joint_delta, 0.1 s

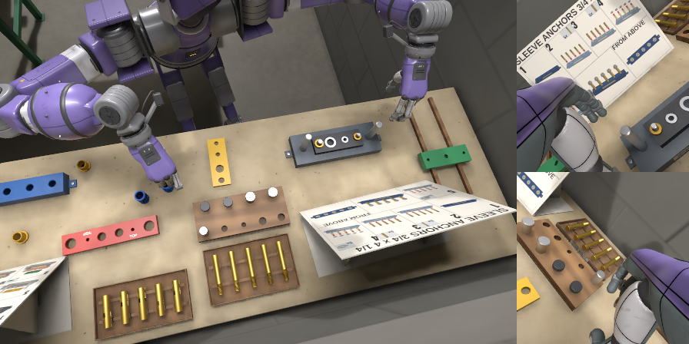R joints 142 69 -84 133 -99 81 -124, 451 -197 159, 1 0 -100, 99 16 1, 33, tips 15 14 109, 15 80 110, 6 43 74, -10 40 66. L joints 132 82 -73 91 98 -79 -9, 505 430 183, 0 0 -100, -94 34 0, 75, tips 14 -2 125, 23 -92 126, 7 -92 126, -10 -40 66. Torso joints 327. Base. Camera 748 -120 920, -27 16 -95, 41 91 4

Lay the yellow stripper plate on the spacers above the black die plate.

R490575510494506505447503t499498503i500502503m500501501r500500499 L500500500500499500500501t500500500i500500500m500500500r500500500
